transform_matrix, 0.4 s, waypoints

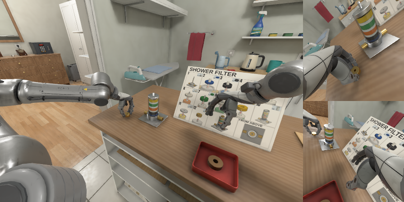R 581 68 1004, -16 20 -97, 76 64 0, 68, tips 12 9 134, 26 92 136, 7 93 136, -11 43 71. L 501 490 910, 0 0 -100, -100 0 0, 23, tips 15 -28 134, 26 -67 136, 7 -67 135, -11 -43 68. Head 35 28. Camera 129 55 1283, 72 51 -47, 58 -81 0
right matrix: -0.624 0.764 -0.162 0.581 0.738 0.645 0.199 0.068 0.257 0.005 -0.966 1.004; gripper: 0.068; thumb: 0.012 0.009 0.134; index: 0.026 0.092 0.136; middle: 0.007 0.093 0.136; ring: -0.011 0.043 0.071
left matrix: -0.002 -1.000 0.001 0.501 -1.000 0.002 -0.005 0.490 0.005 -0.001 -1.000 0.910; gripper: 0.023; thumb: 0.015 -0.028 0.134; index: 0.026 -0.067 0.136; middle: 0.007 -0.067 0.135; ring: -0.011 -0.043 0.068
head: 0.619 0.487

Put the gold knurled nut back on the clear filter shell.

right matrix: -0.624 0.764 -0.162 0.581 0.738 0.645 0.200 0.068 0.257 0.005 -0.966 1.004; thumb: 0.011 0.009 0.134; index: 0.026 0.093 0.136; middle: 0.007 0.092 0.136; ring: -0.011 0.044 0.071
left matrix: -0.002 -1.000 0.001 0.503 -1.000 0.002 -0.005 0.488 0.005 -0.001 -1.000 0.981; gripper: 0.008; thumb: 0.017 -0.048 0.128; index: 0.024 -0.056 0.132; middle: 0.007 -0.057 0.131; ring: -0.011 -0.044 0.063
head: 0.616 0.487
